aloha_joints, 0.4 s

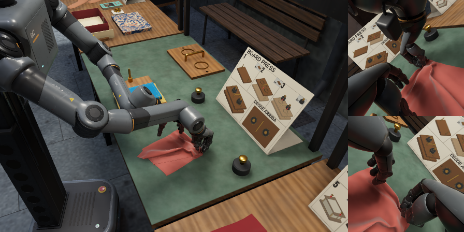R joints 47 27 -55 56 65 -47 -15, 666 -133 23, -12 -11 -99, 70 69 -16, 0, tips 16 44 121, 24 56 124, 6 56 124, -13 52 121. L joints 37 9 -67 76 -2 -75 86, 564 -67 60, 5 1 -100, -99 -16 -5, 74, tips 16 9 123, 27 -81 125, 6 -82 125, -16 -81 121. Torso joints 783. Base. Camera 510 -953 899, 5 76 -65, 100 -8 -1
[0.651, 0.164, -1.178, 1.329, -0.041, -1.317, 1.497, 0.78, 0.016, 0.009, 0.123, 0.027, -0.081, 0.125, 0.006, -0.082, 0.125, -0.016, -0.081, 0.121, 0.829, 0.472, -0.964, 0.983, 1.127, -0.829, -0.269, 0.00, 0.016, 0.044, 0.121, 0.024, 0.056, 0.124, 0.006, 0.056, 0.124, -0.013, 0.052, 0.121, 0.783, 0.000, 0.000, 0.000]

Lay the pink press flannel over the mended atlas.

[0.678, 0.185, -1.120, 1.253, 0.027, -1.254, 1.448, 0.69, 0.016, 0.009, 0.123, 0.025, -0.071, 0.125, 0.006, -0.074, 0.125, -0.015, -0.073, 0.121, 0.829, 0.472, -0.964, 0.982, 1.127, -0.829, -0.269, 0.00, 0.022, 0.071, 0.106, 0.022, 0.037, 0.115, 0.006, 0.048, 0.120, -0.013, 0.053, 0.121, 0.783, 0.000, 0.000, 0.000]
